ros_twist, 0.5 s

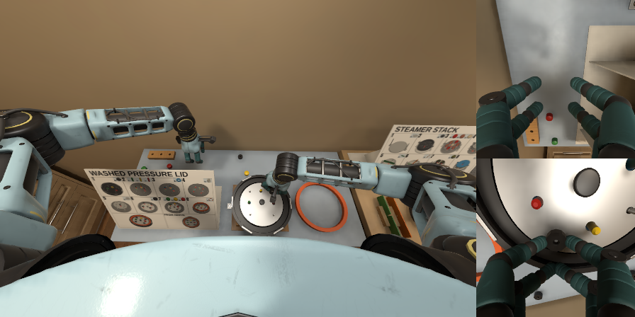R 346 -151 90, 8 -3 -100, 37 93 0, 19, tips 18 -17 130, 19 18 131, -19 5 126, -19 -5 126. L 460 170 156, 0 0 -100, -100 3 0, 34, tips 18 25 131, 19 -25 131, -19 -25 131, -19 25 131. Base. Head 0 60. Camera 121 0 728, 49 0 -87, 0 -100 0

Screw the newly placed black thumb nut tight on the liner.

right_twist: {linear: {x: -0.033, y: -0.015, z: 0.000}, angular: {x: -0.01, y: 0.00, z: -2.19}}
right_gripper: {position: 0.004}
right_thumb: {thumb_x: -0.001, thumb_y: -0.009, thumb_z: 0.006}
right_index: {index_x: 0.000, index_y: 0.015, index_z: 0.011}
right_middle: {middle_x: 0.000, middle_y: 0.010, middle_z: 0.010}
right_ring: {ring_x: 0.000, ring_y: -0.011, ring_z: 0.009}
left_twist: {linear: {x: 0.000, y: 0.000, z: 0.000}, angular: {x: 0.00, y: 0.00, z: 0.00}}
left_gripper: {position: 0.034}
left_thumb: {thumb_x: 0.000, thumb_y: 0.000, thumb_z: 0.000}
left_index: {index_x: 0.000, index_y: 0.000, index_z: 0.000}
left_middle: {middle_x: 0.000, middle_y: 0.000, middle_z: 0.000}
left_ring: {ring_x: 0.000, ring_y: 0.000, ring_z: 0.000}
cmd_vel: {linear: {x: 0.000, y: 0.000}, angular: {z: 0.000}}
head: {pan: 0.00, tilt: 0.00}
